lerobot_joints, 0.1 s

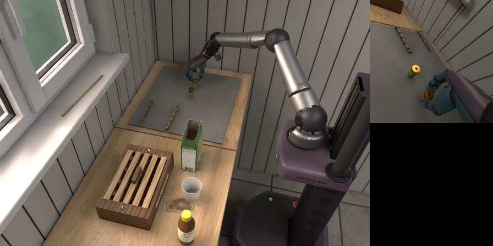R joints 55 60 26 55 16 57 -81, 604 -353 64, 0 0 -100, 87 50 0, 20, tips 15 27 124, 24 62 125, 7 63 125, -10 40 63, -21 39 57. Torso joints 681. Base. Camera 283 984 1052, 20 -70 -69, -96 -27 -1
{"j1.pos": 54.8, "j2.pos": 60.4, "j3.pos": 26.0, "j4.pos": 55.4, "j5.pos": 15.5, "j6.pos": 56.5, "j7.pos": -80.8, "grip.pos": 21, "thumb_x.pos": 15.4, "thumb_y.pos": 27.5, "thumb_z.pos": 124.2, "index_x.pos": 23.6, "index_y.pos": 62.0, "index_z.pos": 125.2, "middle_x.pos": 6.8, "middle_y.pos": 63.2, "middle_z.pos": 125.2, "ring_x.pos": -9.5, "ring_y.pos": 39.7, "ring_z.pos": 63.4, "little_x.pos": -20.9, "little_y.pos": 39.0, "little_z.pos": 57.1, "t1.pos": 681.0, "forward.pos": 0.0, "left.pos": 0.0, "turn_left.pos": 0.0}

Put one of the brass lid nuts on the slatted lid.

{"j1.pos": 54.7, "j2.pos": 60.0, "j3.pos": 25.9, "j4.pos": 54.7, "j5.pos": 15.5, "j6.pos": 57.4, "j7.pos": -80.3, "grip.pos": 6, "thumb_x.pos": 15.4, "thumb_y.pos": 36.7, "thumb_z.pos": 122.0, "index_x.pos": 22.8, "index_y.pos": 58.4, "index_z.pos": 124.2, "middle_x.pos": 6.5, "middle_y.pos": 57.4, "middle_z.pos": 123.0, "ring_x.pos": -9.6, "ring_y.pos": 39.8, "ring_z.pos": 61.1, "little_x.pos": -19.9, "little_y.pos": 39.0, "little_z.pos": 55.0, "t1.pos": 681.1, "forward.pos": 0.0, "left.pos": 0.0, "turn_left.pos": 0.0}
